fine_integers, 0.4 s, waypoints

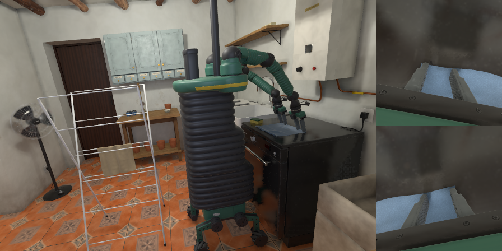R 603 -104 866, 31 0 -95, 0 -100 0, 46. L 603 101 866, 31 0 -95, 0 -100 0, 46. Base. Camera -341 -1262 1340, 10 96 -27, 99 -14 -10
60320,-10445,86647,-31012,-27,-4907,4640,60323,10062,86630,-31009,-23,-4948,4620,0,0,0

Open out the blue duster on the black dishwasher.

60631,-9883,86329,-31036,-29,-4889,2393,60629,9488,86317,-31024,-30,-4913,2638,-6,4,0
